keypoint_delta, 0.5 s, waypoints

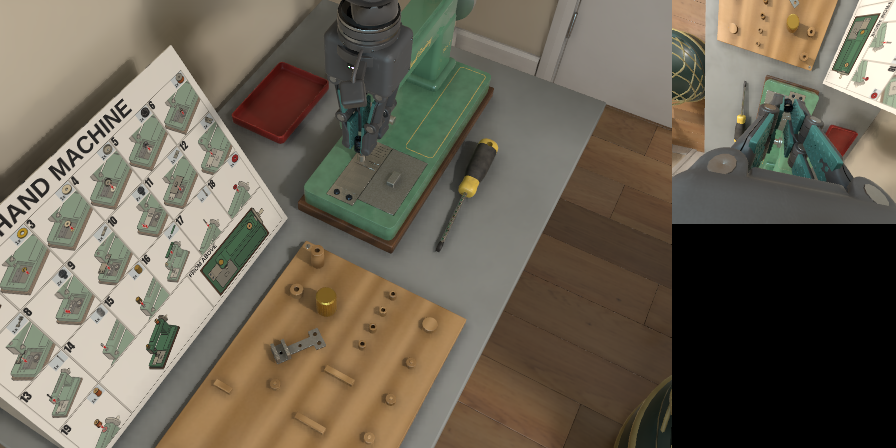R 31 618 570, 1 100 0, -86 0 51, 12. Base. Camera 840, -1 82 57, 100 1 0

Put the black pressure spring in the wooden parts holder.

R485632441495499500503499495 B500500500
